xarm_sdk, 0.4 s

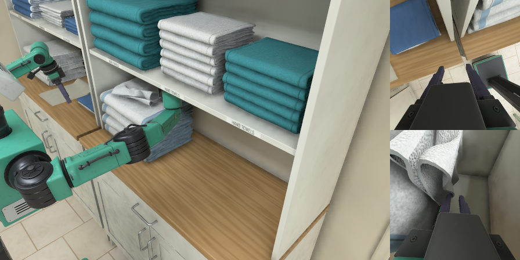R 703 82 257, 53 82 -23, 12 19 97, 20. L 398 413 184, 24 -7 -97, -26 -96 1, 55. Camera -37 -865 810, 58 60 -55, 72 -69 0
right.set_servo_cartesian([702.9, 82.3, 256.8, 103.2, 0.1, 147.0])
right.set_gripper_position(210)
left.set_servo_cartesian([397.5, 412.7, 183.6, 179.6, -14.7, -15.1])
left.set_gripper_position(584)

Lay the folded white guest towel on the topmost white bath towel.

right.set_servo_cartesian([705.7, 96.1, 252.9, 103.2, 0.1, 147.0])
left.set_servo_cartesian([397.7, 413.1, 183.4, 179.6, -14.7, -15.1])
